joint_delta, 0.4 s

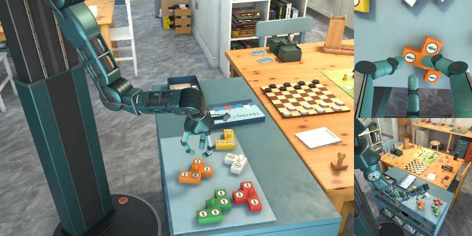R joints -12 17 86 42 -104 94, 445 153 82, 0 1 -100, 31 -95 -1, 32, tips 0 -24 152, 21 12 153, -21 12 153. Torso joints 716. Base. Camera 972 -588 773, -55 65 -52, 78 62 -5

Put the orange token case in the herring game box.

R541491496492507485499t500500500i500500500m500500500 B500500500
